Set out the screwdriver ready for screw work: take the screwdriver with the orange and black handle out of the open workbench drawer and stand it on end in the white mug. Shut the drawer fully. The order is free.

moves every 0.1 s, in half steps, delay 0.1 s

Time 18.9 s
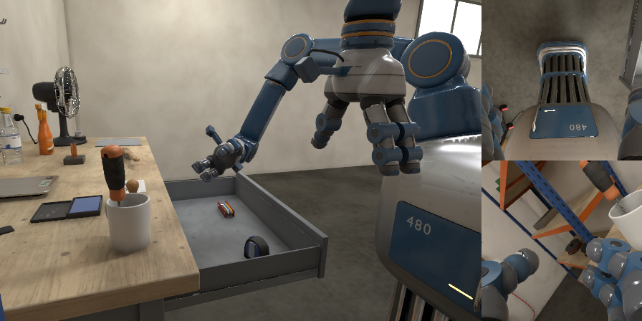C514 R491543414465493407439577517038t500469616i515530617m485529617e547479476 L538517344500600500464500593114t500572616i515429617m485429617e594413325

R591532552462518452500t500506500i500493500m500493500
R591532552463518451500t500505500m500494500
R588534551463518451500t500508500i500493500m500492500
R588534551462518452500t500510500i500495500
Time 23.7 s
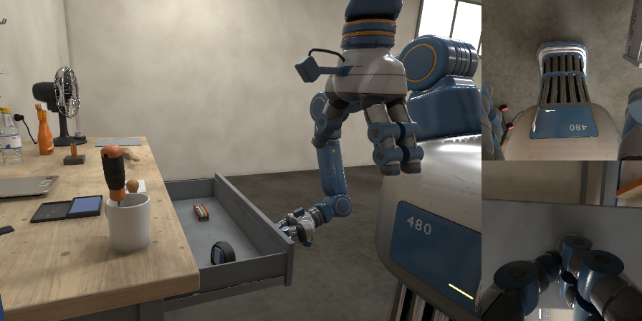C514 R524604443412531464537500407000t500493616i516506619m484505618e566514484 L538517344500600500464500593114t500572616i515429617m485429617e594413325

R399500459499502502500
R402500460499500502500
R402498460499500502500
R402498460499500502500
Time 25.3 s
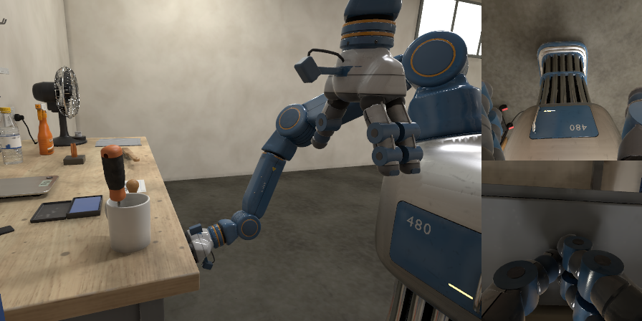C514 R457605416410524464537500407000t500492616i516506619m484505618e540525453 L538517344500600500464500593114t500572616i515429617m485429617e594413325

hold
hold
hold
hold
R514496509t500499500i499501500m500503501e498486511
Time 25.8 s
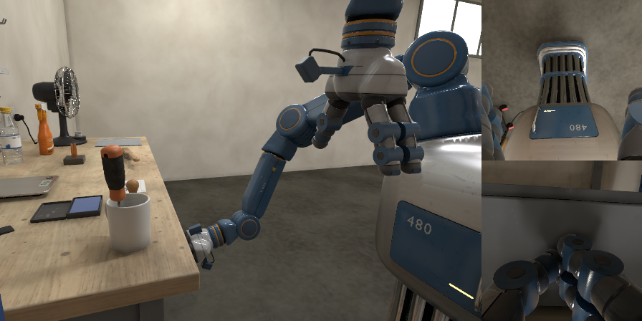C514 R457604416410524464537500407000t500492616i516506619m484504618e540525453 L538517344500600500464500593114t500572616i515429617m485429617e594413325

R537494518m500502501
R562492526t500495500i499503501m501504501
R575490531t500490500i499513499m501513499
R578488533t500484500i499518500m501517500
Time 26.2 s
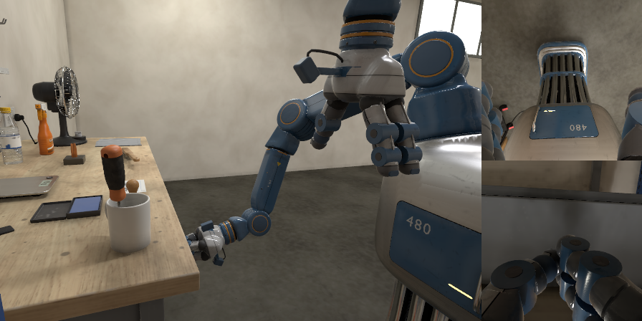C514 R469603421410524464537500407000t500489616i516506619m484507619e543520462 L538517344500600500464500593114t500572616i515429617m485429617e594413325

R573490530t500482500i499524498m500521499
R559492525t500483500i500525500m500526501
R543494516t500480500i500525500m500521500
R523496509t500478500i500523501m500520500
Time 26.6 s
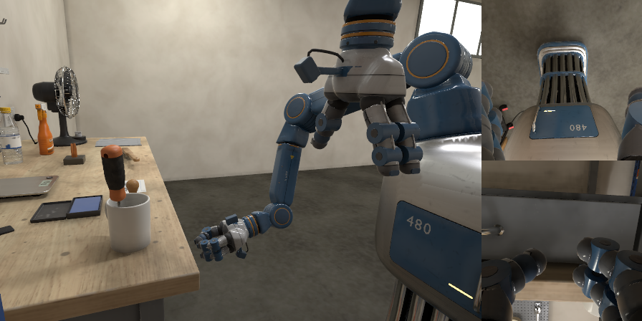C514 R482601426410524464537500407036t500470616i515529618m485529619e549517470 L538517344500600500464500593114t500572616i515429617m485429617e594413325

Ri500517500m500517499
hold
hold
hold
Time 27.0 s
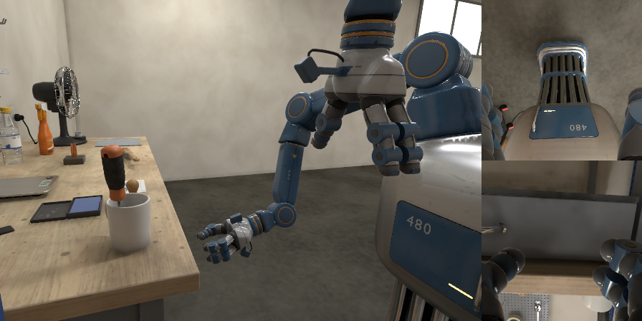C514 R483601426410524464537500407068t500454616i515544618m485544618e549516470 L538518344500600500464500593114t500572616i515429617m485429617e594413325

hold
hold
hold
hold
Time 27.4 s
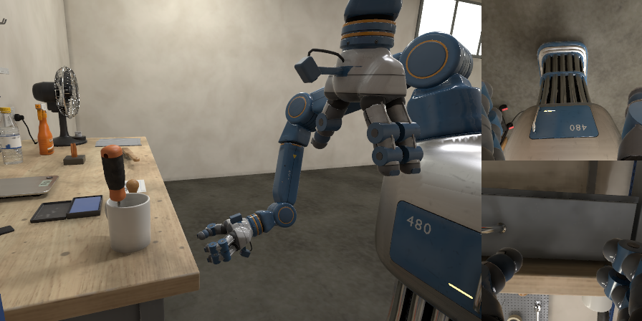C514 R483601426410524464537500407070t500453616i515546618m485545618e549517470 L538517344500600500464500593114t500572616i515429617m485429617e594413325

hold
hold
hold
hold
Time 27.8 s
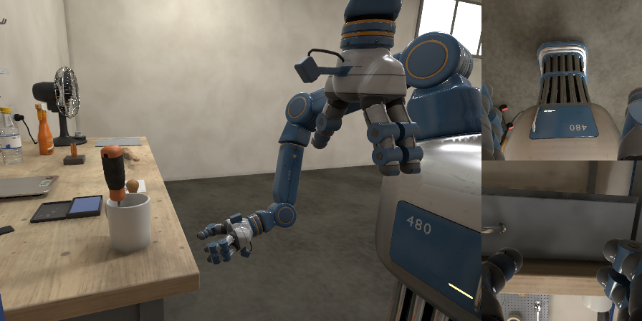C514 R483601426410524464537500407070t500453616i515546618m485545618e549517470 L538517344500600500464500593114t500572616i515429617m485429617e594413325

done
